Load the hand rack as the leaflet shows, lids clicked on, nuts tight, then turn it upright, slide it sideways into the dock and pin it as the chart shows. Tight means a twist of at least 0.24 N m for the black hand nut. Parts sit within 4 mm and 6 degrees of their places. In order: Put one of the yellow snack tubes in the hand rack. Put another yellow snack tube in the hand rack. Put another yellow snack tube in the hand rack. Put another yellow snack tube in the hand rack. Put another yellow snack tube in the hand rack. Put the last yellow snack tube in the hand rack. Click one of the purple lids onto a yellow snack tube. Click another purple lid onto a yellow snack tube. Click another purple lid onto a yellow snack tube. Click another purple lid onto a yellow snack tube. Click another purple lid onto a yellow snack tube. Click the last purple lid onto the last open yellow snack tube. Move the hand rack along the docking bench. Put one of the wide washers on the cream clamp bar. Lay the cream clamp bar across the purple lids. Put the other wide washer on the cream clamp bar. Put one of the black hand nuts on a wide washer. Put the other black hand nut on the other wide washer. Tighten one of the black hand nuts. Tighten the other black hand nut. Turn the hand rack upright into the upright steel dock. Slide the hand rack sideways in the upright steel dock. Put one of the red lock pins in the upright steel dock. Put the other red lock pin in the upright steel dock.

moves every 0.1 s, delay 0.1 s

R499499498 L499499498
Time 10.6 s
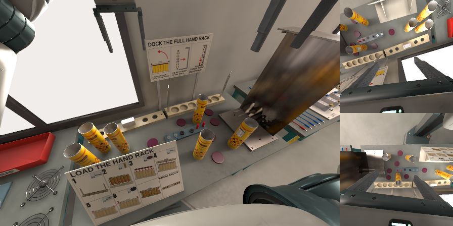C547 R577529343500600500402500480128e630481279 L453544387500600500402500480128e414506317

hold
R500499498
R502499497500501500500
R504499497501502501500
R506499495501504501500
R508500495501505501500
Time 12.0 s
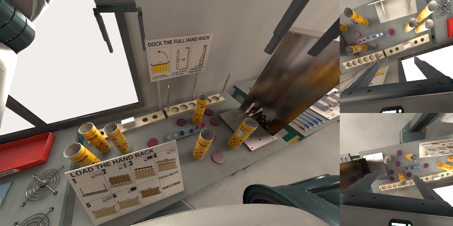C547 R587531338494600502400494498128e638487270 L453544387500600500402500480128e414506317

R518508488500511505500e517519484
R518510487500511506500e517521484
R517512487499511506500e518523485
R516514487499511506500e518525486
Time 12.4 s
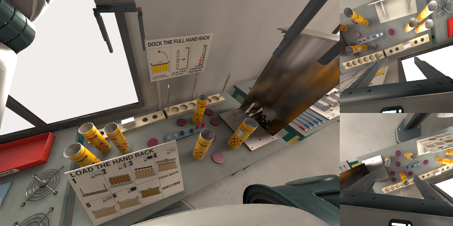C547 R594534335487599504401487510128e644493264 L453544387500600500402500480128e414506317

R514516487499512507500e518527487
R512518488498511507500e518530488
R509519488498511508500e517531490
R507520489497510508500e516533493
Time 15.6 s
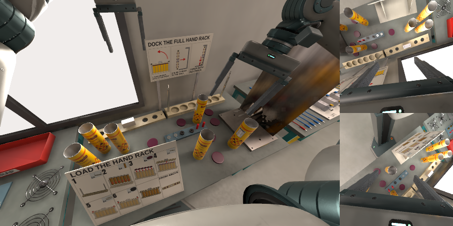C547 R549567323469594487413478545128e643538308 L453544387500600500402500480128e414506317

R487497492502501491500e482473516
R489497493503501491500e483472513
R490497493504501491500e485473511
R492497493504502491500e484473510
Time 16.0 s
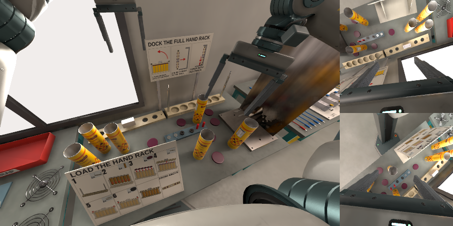C547 R546566321478597489412485545128e638531312 L453544387500600500402500480128e414506317

R493497493504502492500e485475508
R495497494503502492500e486476506
R496497495503502493500e487477504
R498497495503502493500e488478503
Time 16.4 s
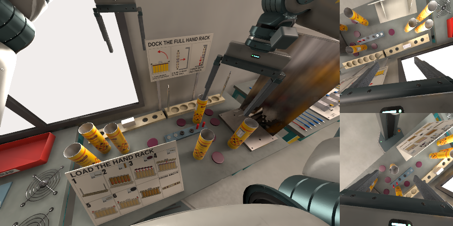C547 R544565320487599493412492547128e634523315 L453544387500600500402500480128e414506317

R498497496503502494500e489480502
R499498496503502494500e490482502
R499498496503502495500e491485501
R500498497503502495500e492486501
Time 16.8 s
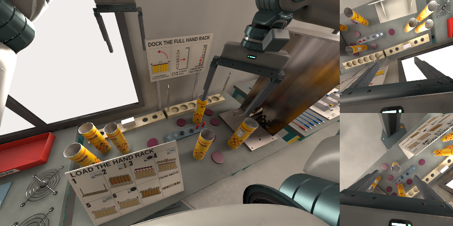C547 R544565319495600497413497549128e629514315 L453544387500600500402500480128e414506317

R500498497502502496500
R500498498502501497500
R499498498502501498500
R499498498e496494499
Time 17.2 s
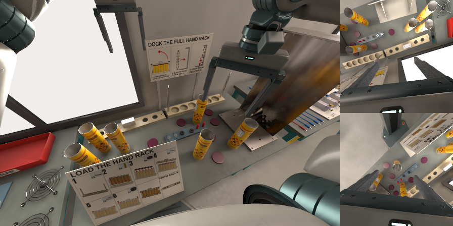C547 R544565319499600499414499550128e628511315 L453545387500600500402500480128e414506317

hold
R499499498500500499500
hold
hold
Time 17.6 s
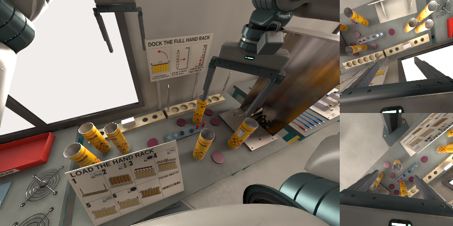C547 R544564318500600500414500551128e627510315 L453544387500600500402500480128e414506317

hold
hold
R499498498
R498498497
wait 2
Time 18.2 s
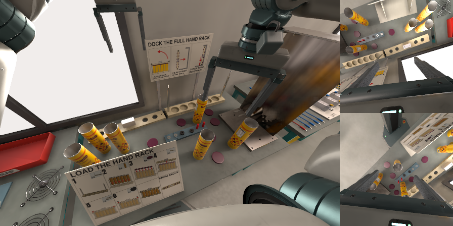C547 R544564318500600500414500551128e627509315 L453544387500600500402500480128e414506317

R499499498
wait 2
B501497496
B503487483
B506473465
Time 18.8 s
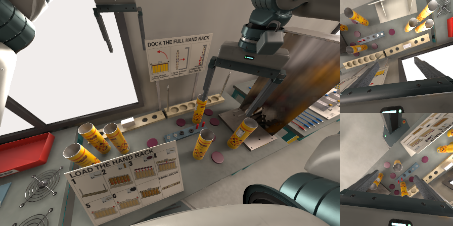C547 R544564318501600500414501551128e629509315 L454544387501600500402501480128e416506318

B509463453
B509462452
B507470461
B503484479
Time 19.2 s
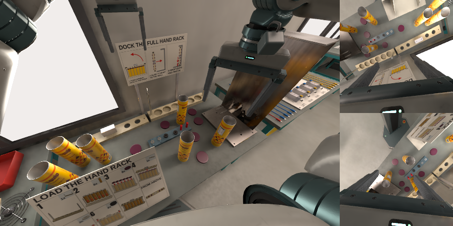C547 R544565318500600499414500551128e623509315 L454545387499600499402499480128e410506314

hold
hold
hold
hold
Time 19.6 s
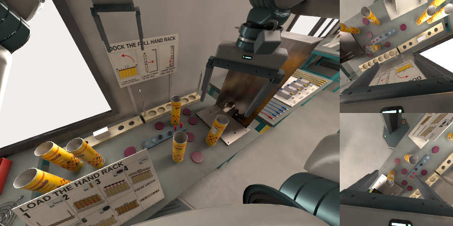C547 R542563318501600500414500550128e627508316 L452544387500600500402500480128e414506317

hold
hold
hold
hold
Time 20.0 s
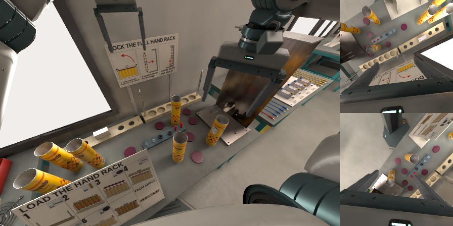C547 R543564318500600500414500551128e626509314 L454544387499600500402499480128e413506317

hold
hold
hold
hold
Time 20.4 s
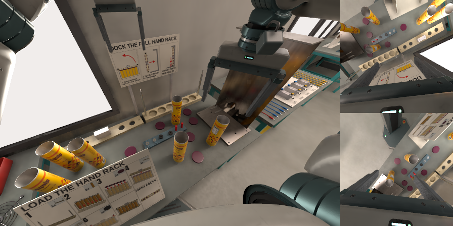C547 R544564318500600500414500551128e627509315 L453544387500600500402500480128e415506317

hold
R499503498e499505502 L498503498e502506501
R497510498e498512502 L497510497e502513501
R497520498e499521502 L497520498e502522502
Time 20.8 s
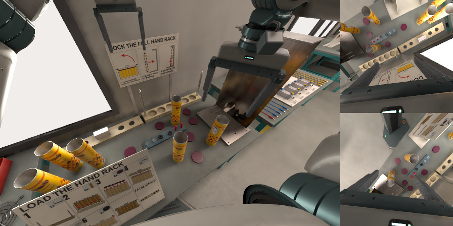C547 R543564318500600500414500551128e627509315 L453544387500600500402500480128e414506317

R498529499e500528502 L498529498e501529502
R500532499e500531502 L500532499e501532502
R500530499e500531502 L500531498e501531502
R500527498e499530502 L500528498e502530502
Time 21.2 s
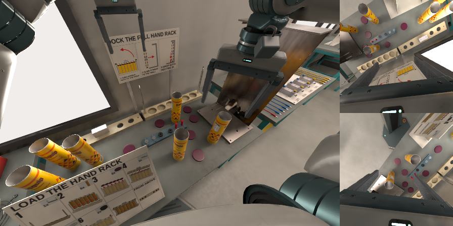C547 R544566318500600500414500551128e627508315 L453546387500600500402500480128e413506317

R499525498e499528502 L499526498e503528501
R499523498e499527501 L498523498e504527501
R499517499e499522500 L498517498e507522501
hold
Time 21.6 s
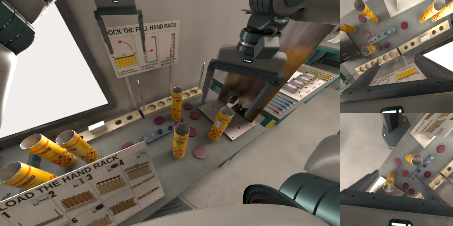C547 R544566318500600500414500551128e627509315 L453546387500600500402500480128e413506317

hold
hold
hold
hold
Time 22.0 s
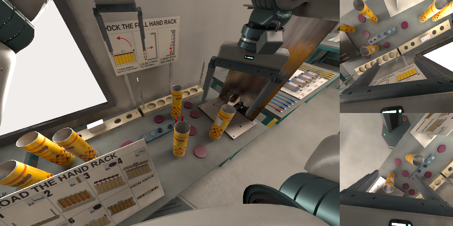C547 R544564318500600500414500551128e627509315 L453544387500600500402500480128e414506317

hold
R493504511502501498468 L492506489499499499468e486499495
R487510526504503497500 L483512477498498499500e469494487
R478517546507505494500 L470522461496496498500e446495478
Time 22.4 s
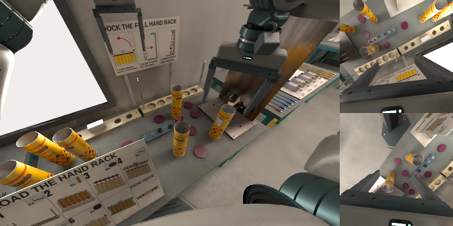C547 R543565320501600501414500551104e626509315 L452545386500600499402500480113e413506317

R470522560510506493500 L460529449494494497500e433503473
R467525569512507491500 L455534441493493497500e427512470
R466527573512507491500 L454536437492493496500e428518468
R467527575513507491500 L455536436492493497500
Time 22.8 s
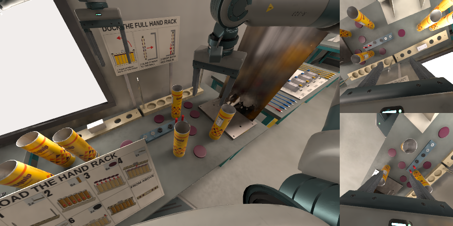C547 R533573342511599511419503558096e610508328 L439556368503600493404501473096e387507306

R467527575513507492500 L455535436491493497500
R467527575513507492500e440508532 L455535436491493497500
R467527575513508492500e437509529 L455536437491493497500
R467527574513507491500 L454536437492493496500
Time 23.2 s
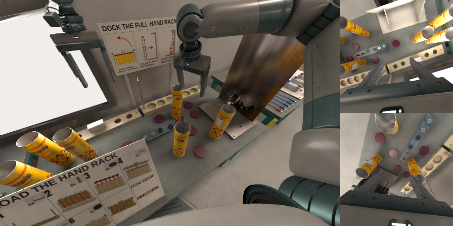C547 R524581364520596520423503564096e596510337 L426566351506599486406501466096e371512296

R468525571513507491500 L455536437492493497500
R474521561512506493500 L455535437492493497500e453529449
R480516547510504495500 L456535437492493497500e458528448
R489509529507502497500 L457535438492493497500e461529445
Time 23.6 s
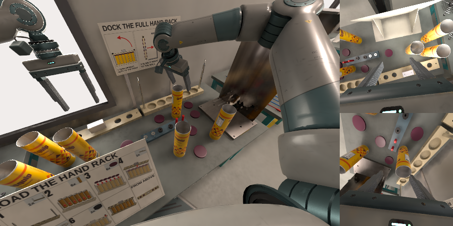C547 R514589386532590529429502570096e577513345 L411578331511597479409502459096e354521280

L459533440492493497500e466529446
R499500504502500500500 L465528449493495498500
L473521461494496499500
L485512477
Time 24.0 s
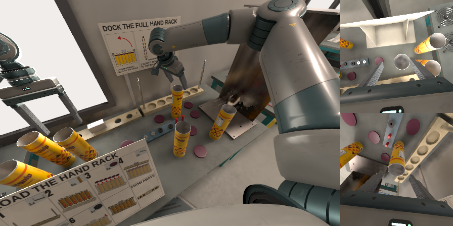C547 R512591392534588533430501571096e570516347 L398589313516595472412501452096e341531262

L494506489498499500500
L499501496
hold
hold
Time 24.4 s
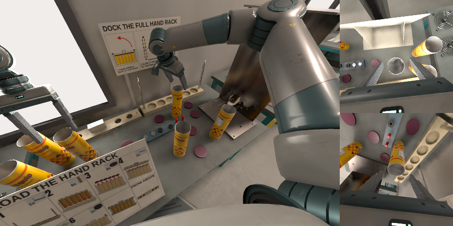C547 R512591392534588533430500571096e570516347 L395592309517594470413500451096e339534256

hold
hold
R502499499
R503499499 L502498498
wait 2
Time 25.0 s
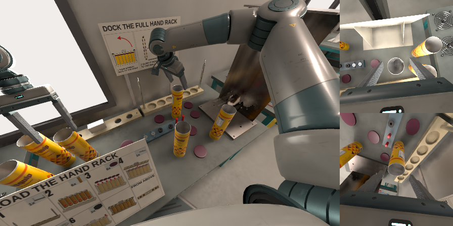C547 R512591392534588533430500571096e570516347 L395592308517594470413500451096e339534256

hold
hold
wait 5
R503508500 L503508502
R505518501 L504517505
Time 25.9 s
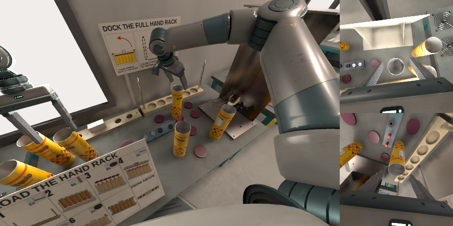C547 R512591392534588533430500571096e571516347 L395592308517594470413500451096e339534256

R506529501 L504529505
R504536501 L503535503
R503535500 L501536500e499511502
R501531499 L501532499e499511502
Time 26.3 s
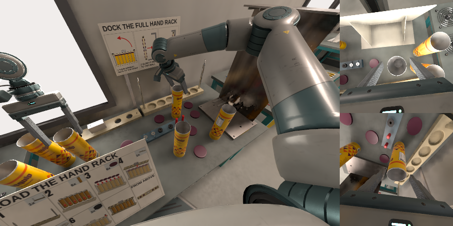C547 R514601392534588533430500571096e571520348 L396601310517594470413500451096e339537258

R501519499 L501521498e500506502
hold
hold
hold
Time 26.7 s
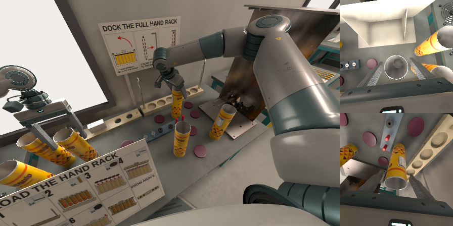C547 R514607392534588533430500571096e571524350 L396608310517594470413500451096e338539258

R501499499
R501499499500500500460 L501499500500499500460
R501499499500500500460 L501499500500500500460
R501499499500500500464 L501499499500500500460
L501499499500500500489
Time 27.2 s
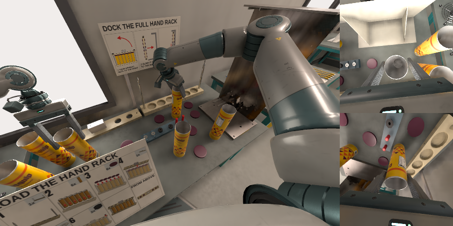C547 R514607392534588533430500571064e571525350 L396608310517594470413500450066e338539258

hold
hold
R501499499500500500492
L501499499500500500490
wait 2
R501486499
